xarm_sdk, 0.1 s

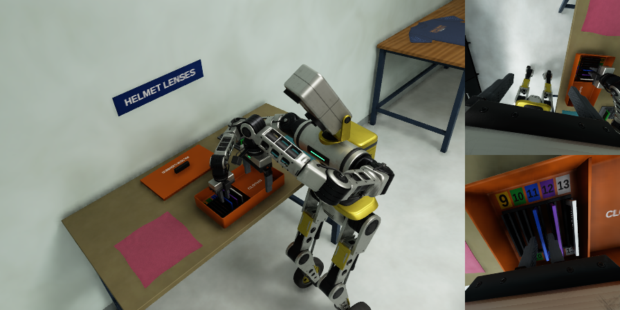R 390 -297 59, 0 0 -100, -99 -15 0, 22. L 403 22 400, 0 0 -100, 0 -100 0, 110. Base. Camera 894 805 1215, -37 -71 -61, -84 53 -11
right.set_servo_cartesian([389.7, -297.0, 59.3, 179.9, 0.2, -81.2])
right.set_gripper_position(170)
left.set_servo_cartesian([403.1, 22.3, 399.9, 180.0, 0.0, 0.1])
left.set_gripper_position(850)
base.move(0.0, 0.0, 0.0)

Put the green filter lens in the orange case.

right.set_servo_cartesian([384.3, -299.7, 96.5, 179.9, 0.3, -82.2])
left.set_servo_cartesian([403.0, 22.5, 399.9, 180.0, 0.0, 0.1])
